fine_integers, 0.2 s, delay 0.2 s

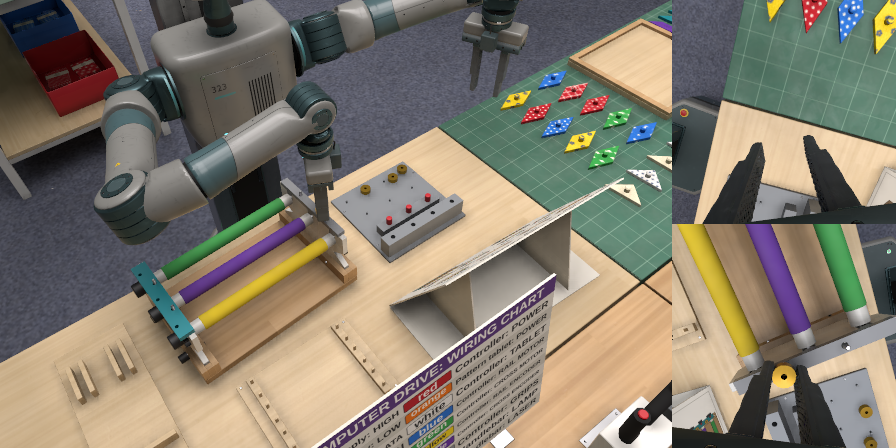R 503 0 1029, 0 0 -100, -93 38 0, 24. L 397 499 1059, 0 0 -100, 87 50 0, 45. Base. Camera 1224 -318 1902, -58 28 -76, 49 87 -6
50307,38,102909,17520,-26058,-23,2444,39714,49887,105934,-15741,-27166,36,4530,0,0,0

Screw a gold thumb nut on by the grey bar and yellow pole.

50318,19,102743,17517,-26060,-24,1879,39714,49894,105934,-15738,-27159,10,4530,0,0,2
